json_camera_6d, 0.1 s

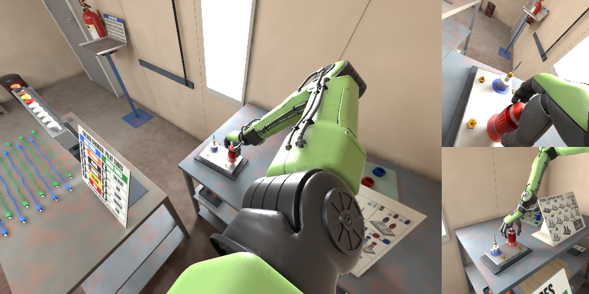R 57 16 831, 1 63 77, -55 -64 54, 57, tips 15 11 124, 24 82 125, 6 83 126, -10 40 66. Base. Head -52 50. Camera 1586, 0 -64 -77
{"arm": {"position": [0.057, 0.016, 0.831], "rotation": [-0.838, 0.429, -0.338, -0.546, -0.645, 0.535], "gripper": 0.057, "thumb": [0.015, 0.011, 0.124], "index": [0.024, 0.082, 0.125], "middle": [0.006, 0.083, 0.126], "ring": [-0.010, 0.040, 0.066]}, "base": [0.000, 0.000, 0.000], "head": [-0.909, 0.873]}

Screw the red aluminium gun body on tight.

{"arm": {"position": [0.058, 0.017, 0.832], "rotation": [-0.754, 0.511, -0.414, -0.657, -0.576, 0.487], "gripper": 0.057, "thumb": [0.015, 0.011, 0.124], "index": [0.024, 0.082, 0.125], "middle": [0.006, 0.083, 0.125], "ring": [-0.010, 0.040, 0.065]}, "base": [0.000, 0.000, 0.000], "head": [-0.909, 0.873]}
